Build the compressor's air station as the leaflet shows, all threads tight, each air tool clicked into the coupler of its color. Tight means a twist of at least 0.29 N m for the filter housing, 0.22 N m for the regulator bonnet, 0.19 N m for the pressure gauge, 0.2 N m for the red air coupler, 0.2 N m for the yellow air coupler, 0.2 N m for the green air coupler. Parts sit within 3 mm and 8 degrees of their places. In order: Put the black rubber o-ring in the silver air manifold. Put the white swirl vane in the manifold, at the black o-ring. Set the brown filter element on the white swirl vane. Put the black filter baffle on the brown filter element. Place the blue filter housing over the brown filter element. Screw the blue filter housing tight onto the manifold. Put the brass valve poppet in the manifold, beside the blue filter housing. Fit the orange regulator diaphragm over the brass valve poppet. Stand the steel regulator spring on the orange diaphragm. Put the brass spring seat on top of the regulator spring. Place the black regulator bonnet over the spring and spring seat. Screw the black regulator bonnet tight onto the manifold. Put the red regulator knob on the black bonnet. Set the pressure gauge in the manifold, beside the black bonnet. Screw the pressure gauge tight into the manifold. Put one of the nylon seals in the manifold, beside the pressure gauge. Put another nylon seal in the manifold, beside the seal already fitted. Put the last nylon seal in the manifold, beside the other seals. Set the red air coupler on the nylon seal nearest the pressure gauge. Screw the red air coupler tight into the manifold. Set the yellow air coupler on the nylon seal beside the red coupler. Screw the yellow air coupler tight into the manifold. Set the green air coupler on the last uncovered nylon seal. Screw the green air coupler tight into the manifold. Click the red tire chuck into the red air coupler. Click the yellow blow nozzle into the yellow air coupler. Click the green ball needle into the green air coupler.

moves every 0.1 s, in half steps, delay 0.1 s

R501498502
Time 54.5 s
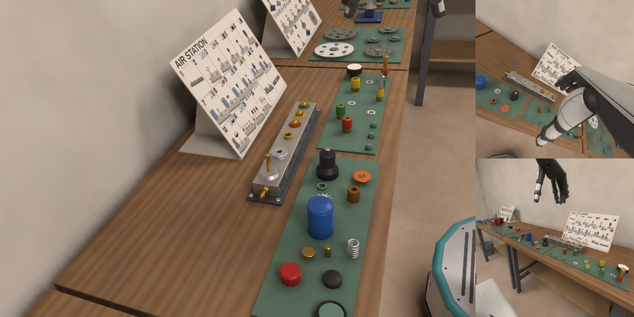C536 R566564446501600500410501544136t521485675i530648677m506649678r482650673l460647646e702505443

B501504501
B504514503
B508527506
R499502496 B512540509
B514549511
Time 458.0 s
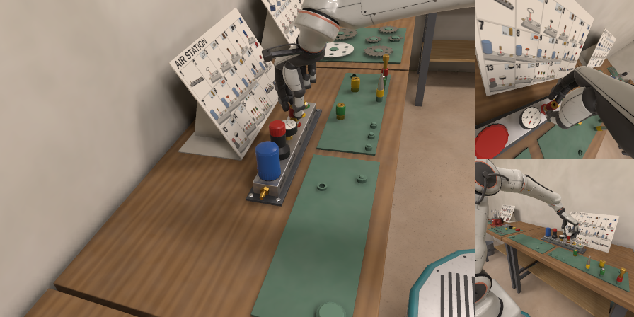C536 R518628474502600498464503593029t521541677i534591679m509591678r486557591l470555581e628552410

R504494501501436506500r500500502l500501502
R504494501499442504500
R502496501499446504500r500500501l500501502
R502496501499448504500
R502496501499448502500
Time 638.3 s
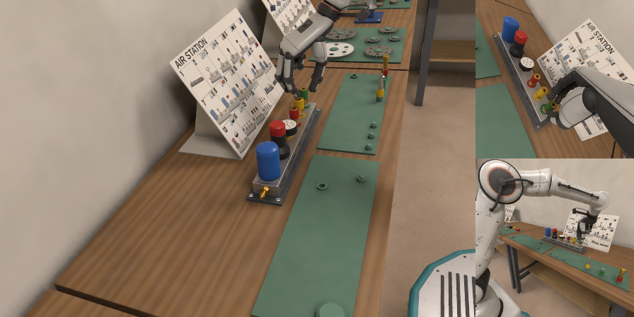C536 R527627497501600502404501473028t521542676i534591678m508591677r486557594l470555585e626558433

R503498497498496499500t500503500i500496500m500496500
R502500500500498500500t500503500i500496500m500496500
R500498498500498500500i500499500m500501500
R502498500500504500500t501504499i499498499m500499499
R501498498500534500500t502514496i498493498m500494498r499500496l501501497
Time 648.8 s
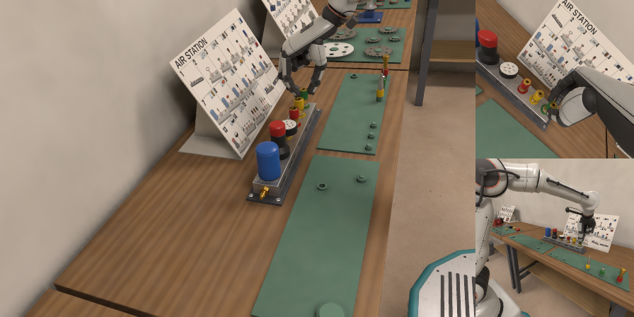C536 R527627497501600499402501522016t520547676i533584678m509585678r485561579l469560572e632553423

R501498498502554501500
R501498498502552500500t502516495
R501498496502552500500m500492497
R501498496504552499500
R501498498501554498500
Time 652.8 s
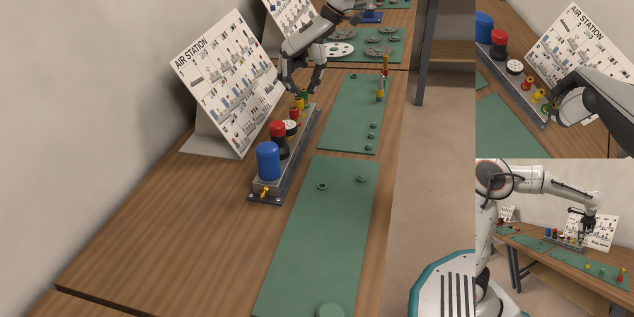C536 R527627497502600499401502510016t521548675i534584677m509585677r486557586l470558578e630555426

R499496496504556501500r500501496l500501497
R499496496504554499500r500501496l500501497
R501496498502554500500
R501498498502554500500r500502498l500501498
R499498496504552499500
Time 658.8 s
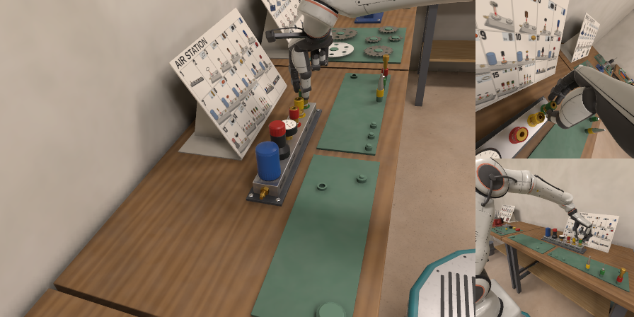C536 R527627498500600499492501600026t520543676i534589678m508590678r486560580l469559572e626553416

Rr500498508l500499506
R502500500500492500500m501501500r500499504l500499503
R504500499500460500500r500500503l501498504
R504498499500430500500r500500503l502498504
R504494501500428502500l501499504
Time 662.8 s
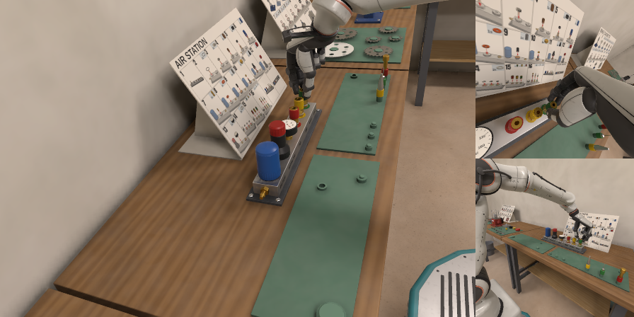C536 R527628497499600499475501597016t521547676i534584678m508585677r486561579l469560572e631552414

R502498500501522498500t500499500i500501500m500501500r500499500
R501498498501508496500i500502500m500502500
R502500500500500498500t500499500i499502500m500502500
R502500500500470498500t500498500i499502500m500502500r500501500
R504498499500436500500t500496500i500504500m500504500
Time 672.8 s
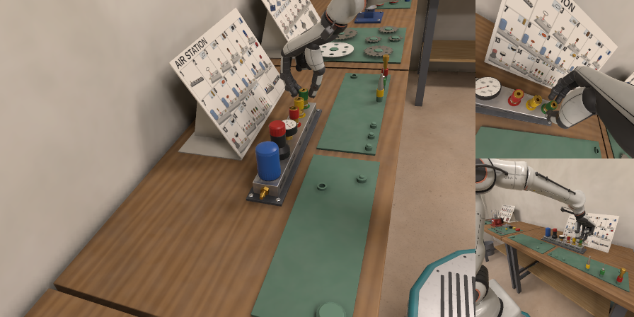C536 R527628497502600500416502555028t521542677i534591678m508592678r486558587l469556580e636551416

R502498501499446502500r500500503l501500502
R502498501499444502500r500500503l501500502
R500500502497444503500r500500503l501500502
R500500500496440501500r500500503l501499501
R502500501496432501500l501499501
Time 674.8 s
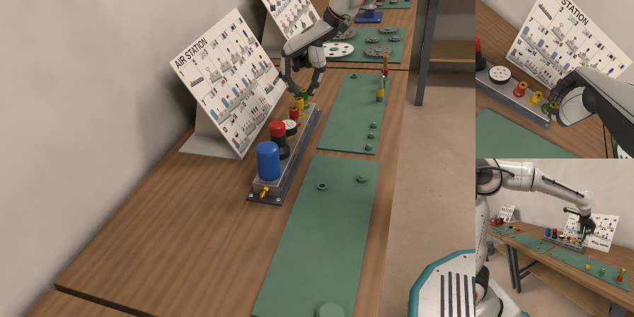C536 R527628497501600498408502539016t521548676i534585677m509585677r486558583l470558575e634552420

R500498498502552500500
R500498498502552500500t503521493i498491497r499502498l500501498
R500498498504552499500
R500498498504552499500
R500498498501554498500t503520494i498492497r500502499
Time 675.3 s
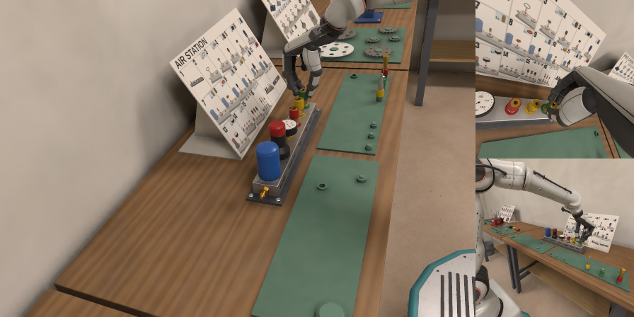C536 R527628497500600499438501578016t521548676i534585677m509586677r486560580l469559573e636551414

R500498500501562498500
R500498500501570498500
R500498500501564498500t502512496i499495498m500495498
R500498500501536498500t500502500i500499500m500499500r500499500
R500498500501514498500t499499500i500501500m500501500
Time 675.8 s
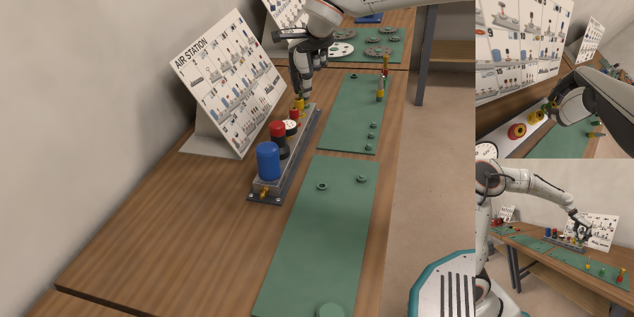C536 R527628497500600499489501599017t521548676i533586677m509586677r486561580l469559572e628553415

R500498500500506498500t500499500m500502500
R502498500500490498500t500499500i500502500m500502500
R502498500500456500500t500498500i500503500m500503500
R504498499500430500500t500497500m500503500
R504498501500428502500i500501500
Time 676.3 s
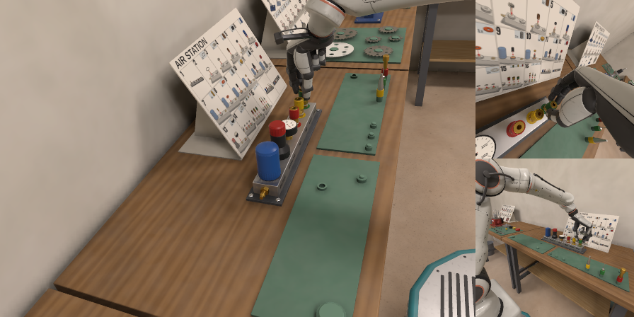C536 R527628497502600499471502596023t521545677i534589677m509589677r486560580l469559572e629553415

R504496501501438504500t500498500i500501500r500497504l500499502
R504496501499444504500r500497509l501497508
R502496500499446502500r500500507l501498505
R502498501499448502500t501499500r500500504
R502496501499448502500i500501501r500500503l501498504
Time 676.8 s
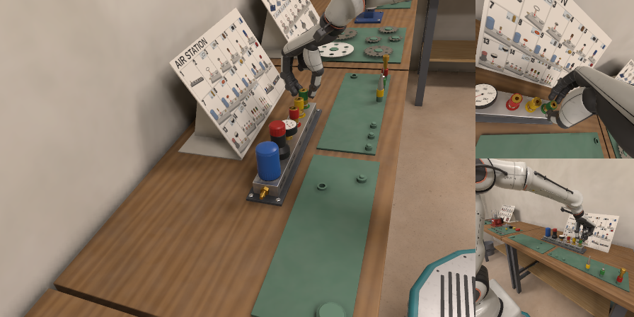C536 R527628497502600500424502565027t521542677i534590677m509591677r486558588l469557578e635551415

R502498501499448502500
R502498500499446504500r500500503
R502498500499444502500r500500503l500500502
R502498501499442502500
R500498502496438501500r500499502l500501502
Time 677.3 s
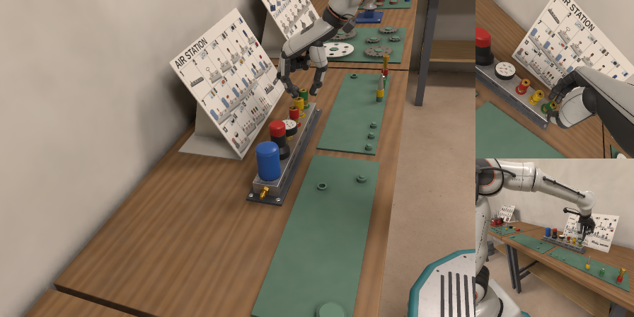C536 R527628497502600501402502519028t522542677i534591678m509591677r486558592l470555583e633552421

R502498500496434501500
R502498500496430501500t500502500i500497500
R502500501496450501500t500505500i500494500m500496501
R500500500498478499500i500493500
R501498498498494499500t500504500i500494499m500495500
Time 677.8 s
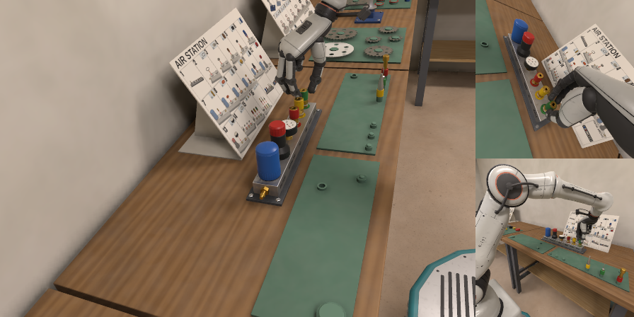C536 R527628497501600501406501467022t522545677i534587679m509589678r486557594l470555584e625559434

R501498498498496500500t500501499i500497499m500499499
Rt501509497i499496498m500496498r500501498l501500498
Rt501515495i499493497m500494497r500500496l501501496
R502498500500524500500t502518495i498492497m500492497r500500496
R502498500500556500500t502519495i498491498r500500496l501501496
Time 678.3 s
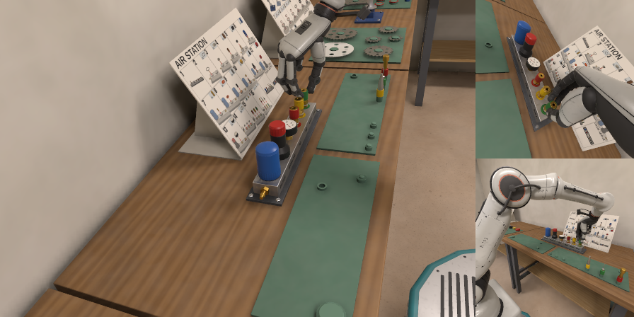C536 R527628497501600500406501466017t522547676i534584677m509586677r486557591l470556582e624560436

R501496498502572500500t502520494i498490497m499491497r500500496l501501497
R501496498502568500500t502522493i498488496m499490496r499500496l501501497
R500498498502562501500r499501496l500501497
R500498498502560501500t502520493i498490496m500491496r500501496l500500497
R501496498504556501500t502519494i498491497m500492497r500501496l500501497
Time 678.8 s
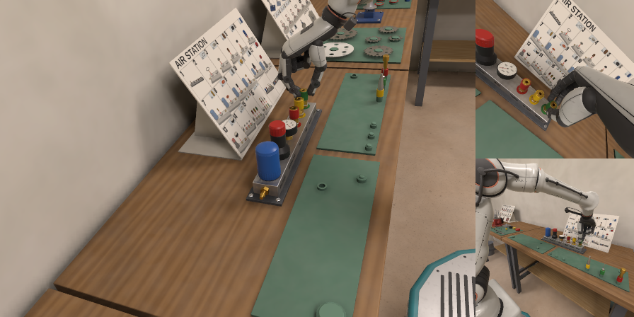C536 R527628497501600498404502527015t521548676i534584678m509585677r486557585l470558576e632553423

R501498498504552499500t502518494r500501496l500501497
R501498498502552500500
R501498498502552500500t502517495r499502498l500501498
R501498498503552497500m500492497
R500498498503554497500r499502499
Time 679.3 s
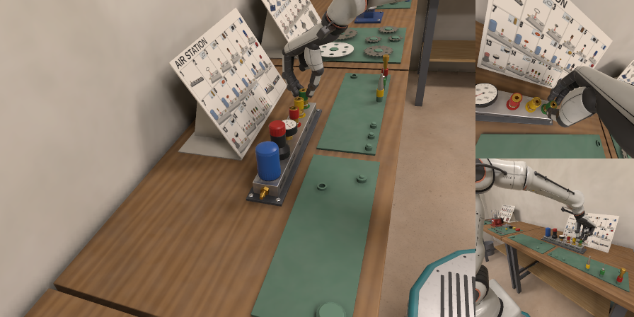C536 R527628497500600498429501570016t521548676i534584678m509586678r486559580l469559572e636551415

R500498500501554498500t502516495i498491497r500502499
R502498500502560500500
R502498500501568498500
R500498500501566498500t501511497i499494498m499495498
R500498500501542498500t500503499i500498499m500498499
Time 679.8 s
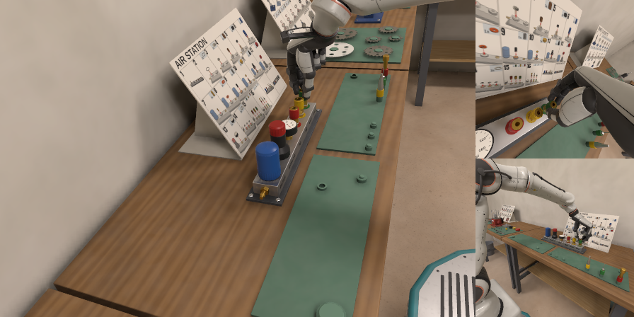C536 R527628497499600499478501598016t522548676i534584678m509586678r486561579l469559572e631552414

R502498500501518498500t500499500i500501500m500501500r500499500
R502498500499506496500t500499500i500502500m500502500
R502498500500504498500t500499500i500502500m500502500
Rt500498500i500502500m500502500
Rt500497500i500503500m500503500r500501500
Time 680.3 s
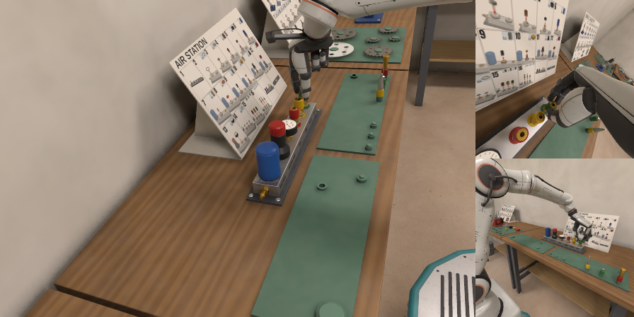C536 R527628498500600499493501600021t521545676i535587678m509588678r486560579l469559572e626553416

hold
Ri499503500r500499502l500499502
Rr500497509l501497508
Rt500499500r500498506l501498505
Rr500499504l501498508
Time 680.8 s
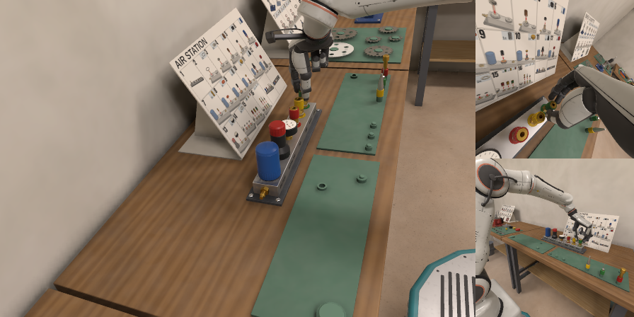C536 R527628498500600499493501600027t521543676i534591678m509591678r486558585l469557577e626554416

R502500501r500500503l501499506
hold
Rr500500503
Rr499500503l500500501
hold
R502498500500478500500r500500503
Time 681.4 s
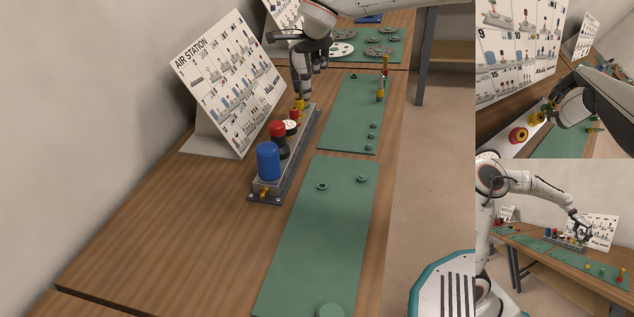C536 R527628498500600499493501600028t521542676i534591678m509591678r486558591l470556584e626554416

R502498500500442500500r500499502
R504496499500426500500
R504494499500432502500
R504496499499440502500
R504496501499444502500
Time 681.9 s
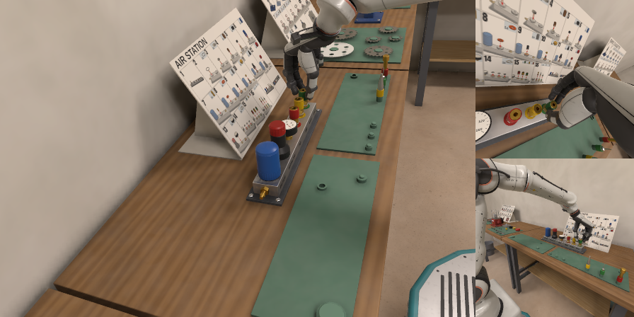C536 R527628497502600499449502586028t521542676i534591678m509591678r486557593l469556584e633551414

R502498501499448504500
R502498501499448504500
R502498501499448502500
R502496501499446502500
R502498500499446502500
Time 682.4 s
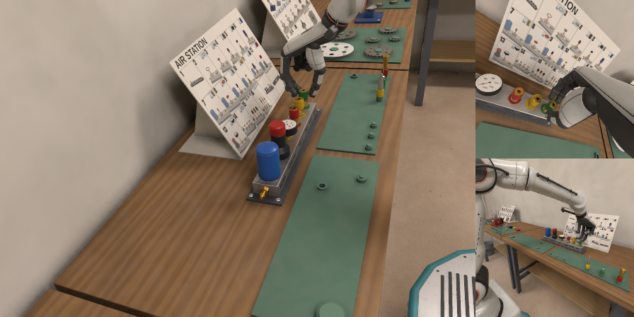C536 R527628497502600500413502550028t521542676i534591678m509591678r486557593l469556584e635551417

R502496500499444502500
R500498500499444502500
R500498502498438500500
R502500501498430500500
R502500500496432501500t500503500i500497500m500497500
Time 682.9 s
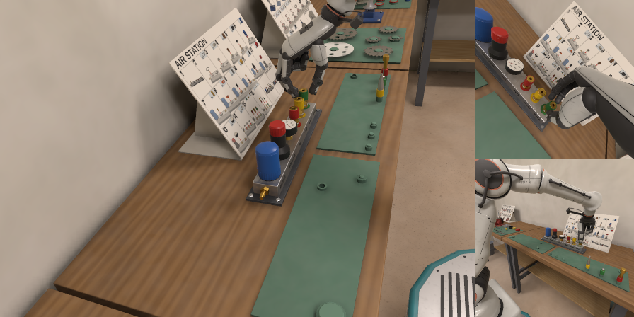C536 R527628497502600502400502498028t521542676i534591678m509591678r486557593l469556584e630555426

R502498500496458501500t500504500i500496500m500495500
R502498500496484499500i500496500
R502498500498496499500t500504500i500495500m500495500
R502500500500496500500t501500500i500500499m500499500
Rt501508498i499497499m500496498r500501498l501500498
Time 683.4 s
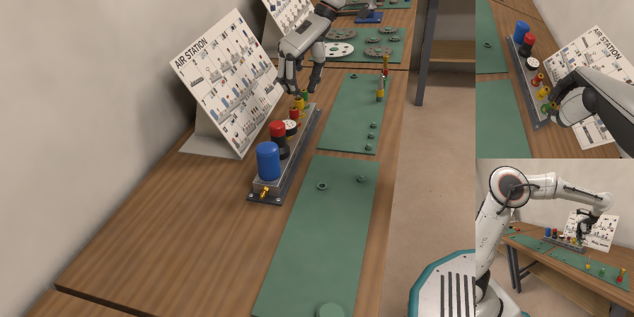C536 R527628497501600501406501466020t521545676i534586678m509586678r486557593l469556584e624560435

R502498500498506500500t501515496i499494498m500494497r500500496l501501496
R501498498498534499500t501517495i499492498m499492497r500500496
R501498498500562500500t502518495i499492498m499491497r500500496l501501496
R501498498502572501500t502518494i498491497m499490496r500500496l501501497
R501498498502566501500t502520494i498490497m500490496r500501496l501501497
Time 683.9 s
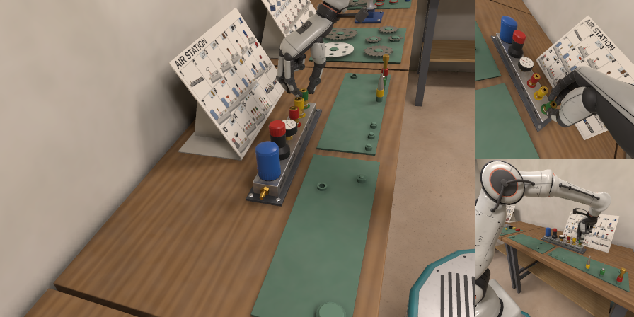C536 R527628497502600499401501487016t521548676i534585677m508585678r486557589l470557580e628557430

R501498498502560500500t503521493r500501496l500501497
R501498498504558499500r500501496l500501497
R501498498504556499500t502520494r500501496l500501497
R501498498504552499500t502519494r500501497l500501497
R501500498502552500500
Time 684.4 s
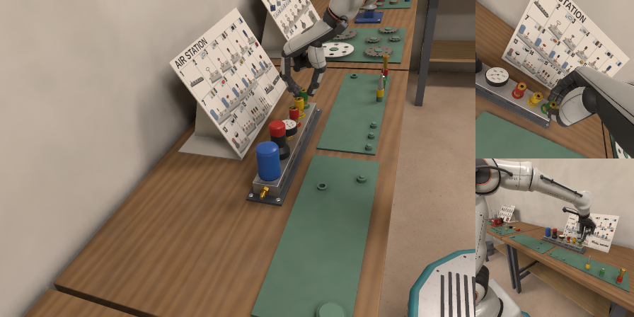C536 R527628497501600498410502544016t521548676i534585678m509585678r486558583l469559575e635552418

R500500498502552500500t502518494i498491497m500491496r499502498
R500498498502554500500t502517494l500500499
R500498498503554497500
R500498498503554497500r500501499
R500498498501562498500
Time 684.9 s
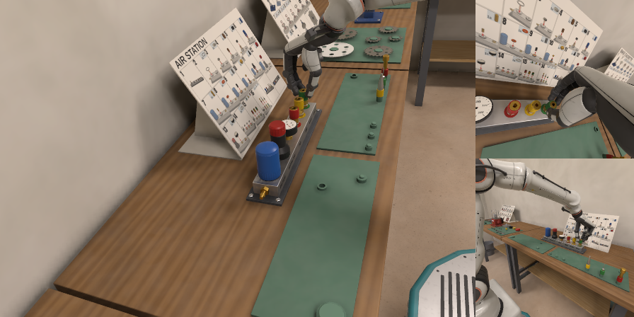C536 R527628497500600498443502582016t521548676i533585678m509585677r486560580l469559572e635551414

R500498498501570498500t502519494m499491496
R500498500501560498500t501511497i499495498m499495498
R500498500501534498500t500501500i500499500m500499500
R500498500501512498500t500499500i500501500m501501500
R502498500500504498500t500499500i500502500m501502500
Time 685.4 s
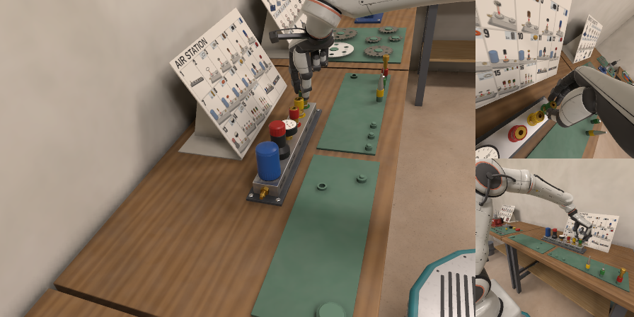C536 R527628498500600499490501600017t521547676i533585678m509585678r486561579l469559572e627553416

R502500500500488498500t500499500i500503500m500502500
R502500500500452500500t500498500i500503500m500503500
R504498499500428500500t500497500m500503500
R504496499500430502500t501498500
R502498500499440502500i500501500m500502500r500498506l501498505
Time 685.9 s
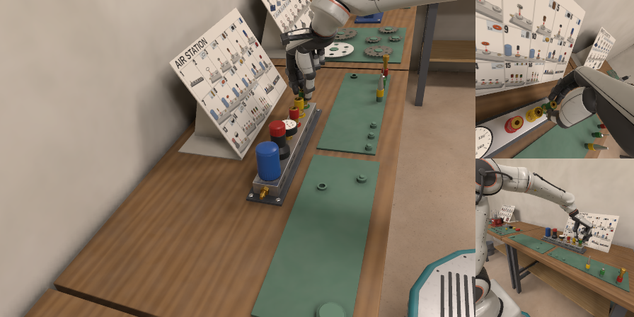C536 R527628497502600499462502593024t521543676i533589678m509589678r486561579l469559572e632552415

R502496500499444502500i500501500r500498505l500498504
R504496501499446504500t500499500r500498510l501497508
R504496501499448504500i500501500l501499505
R502498501499450502500r500499506l501500504
R500498502499448502500r500500503l501500502
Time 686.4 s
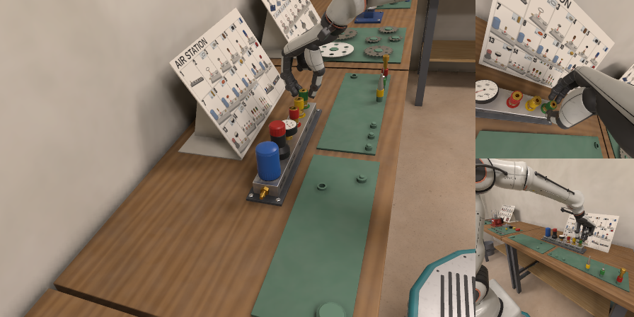C536 R527628497502600500420502560027t521542676i533591678m509591678r486558589l469556580e636551416

R502498501499444502500r500500503l500500502
R502496500499444502500r500500502l500500502
R502498500497444503500l500500502
R500498500496440501500
R500498502498432500500l501499501
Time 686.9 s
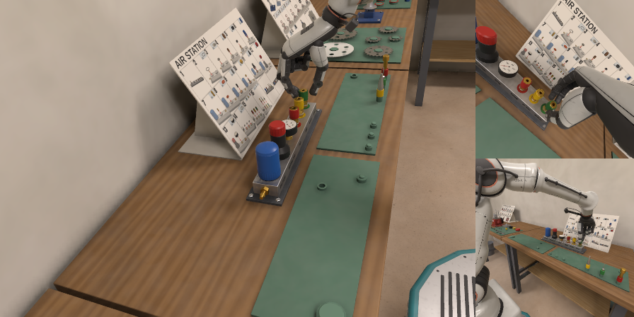C536 R527628497502600501401501513028t521542676i533591678m509591678r486557594l469556584e632553423

R500500500498428500500t500501500m500498500
R502500500496448501500t500504500i500496500m500495500
R502500500496474499500
R502498500t500504500i500496500m500495500
Rt500503500i500496500m500499500
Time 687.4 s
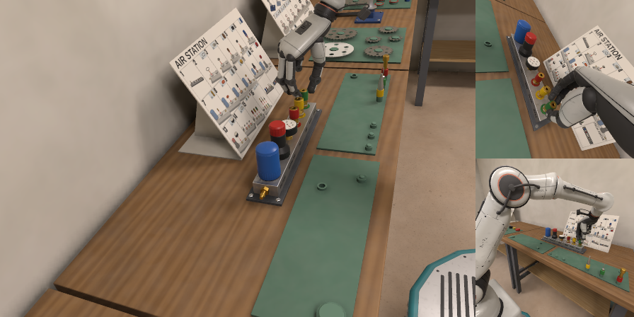C536 R527628497501600501407501464022t522545676i533588678m509587678r486557594l470555585e624560436

R501498498498500500500t500499500i500496500
Rt500506498i500498499m499496498r500500499l500500499
Rt501515496i499495498m499491497r500500496l500501497
Rt501516496i499495498m499491497l501501496
Rt502517495i499493498m500491496r500500496l501501496
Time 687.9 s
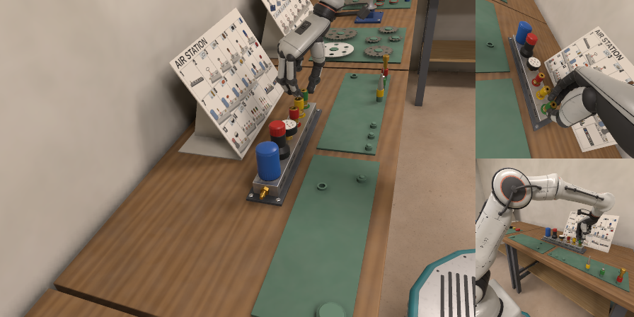C536 R527628497501600500407501463017t521547676i534586678m509585678r486557592l470556583e623561436

Rr500500496l501501496
Rt502517495i498492498m500490496r500500496
Rr500501496l500501497
Rr500501496l500501497
R502498500500502500500
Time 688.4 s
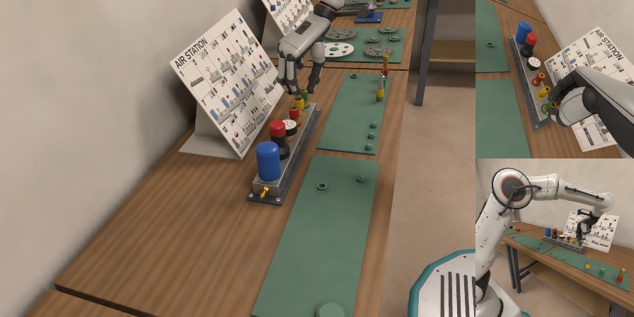C536 R527628497501600500407501463016t522548676i533585678m509585678r486557586l470557577e623561436

R502498500500526500500r499501496l500501497
R501498498502554500500
R501498498502568500500t501520494i499491497m499489496r499501497l500501498
R501498498502568501500t502523492i499490496m499488495r500502498
R501498498502564501500t503526491i498489496m499486494
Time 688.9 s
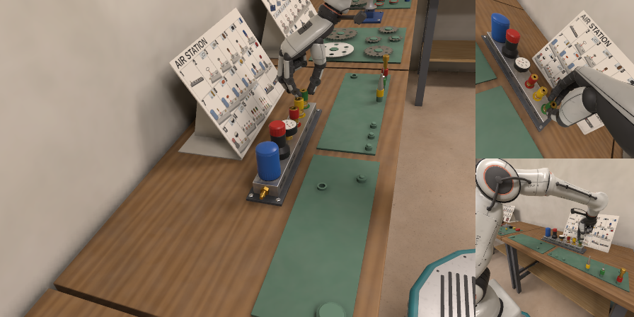C536 R527628497502600499400502496016t521547676i533585678m509585678r486559581l469559573e629556428

R501498498502560501500r500502499
R502498500504556499500
R502498500504550499500
R502498500504542499500
R502498500502536500500t506522493i498492497m499487495l500500499
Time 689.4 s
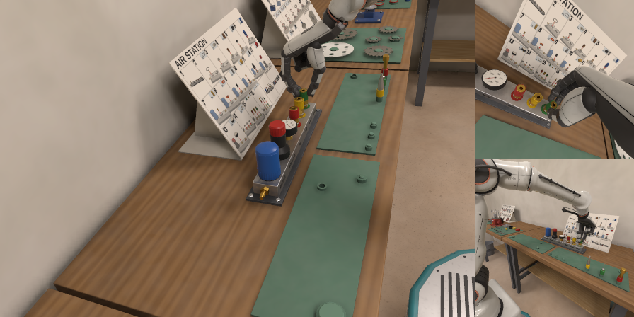C536 R527628497501600499412502548015t519548676i534584677m509585678r486561579l469559573e635551417

R502498500502536500500t507518495i498493498m500489496
R502498501502538500500t508521493i498492497m500487494
R502498501502536500500t509524492i498491497m499486494
R502498500502522500500t510525491i498490496m499485493
hold
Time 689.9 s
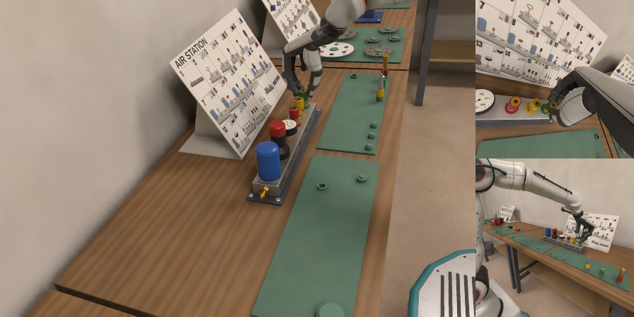C536 R527628497500600499434501575015t517548676i534584677m509585678r486561579l469559572e636551414

R502498500500502498500
Rt511525492i497490497
hold
Rt509519494i498492497m499489495
Rt503507499i500497499m500496499
Rt500499500i500501500m500501500
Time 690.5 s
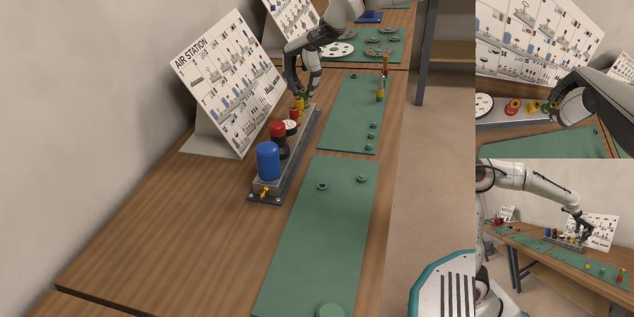C536 R527628497501600499436501576015t517548676i534584677m509585678r486561579l469559572e636551414

Rt500499500m500501500
R502498500t500499500i500502500m500502500
Rt501498500i500502500m500502500
Rt501497499i500504499m500503499
Rt501497499
Rt501498500i500502500m500503500r500499501l500499501
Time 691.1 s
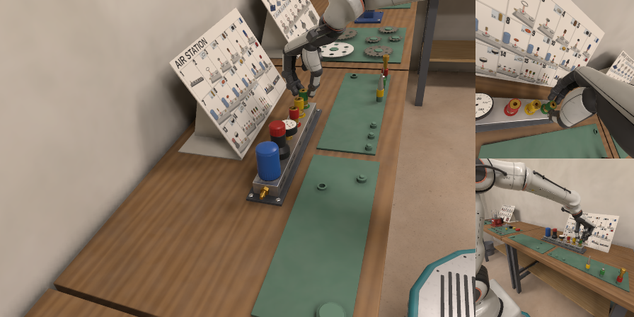C536 R527628497501600499436501577022t517545676i534588677m509589678r486561579l469559572e635551414

Rt502499501r500498506l501498505
Rt503499501r500498505l502496506
Rt503499501i499501501r500498509l501498507
Rr500500506
Rr500500505l500500502
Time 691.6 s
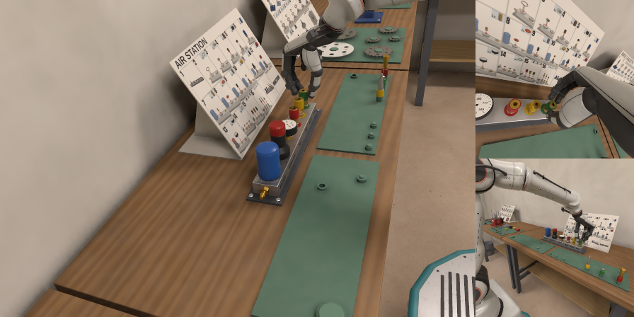C536 R527628497501600499436501577028t520542676i534590677m509592678r486558586l470555578e635551414

R502498500500496500500t501500500r500500503l501500502
R502498500500478500500r500500503l501500502
R502498500500458500500r500499502l501500502
R502498501500450502500r500499502l500500503
R502498501499448502500
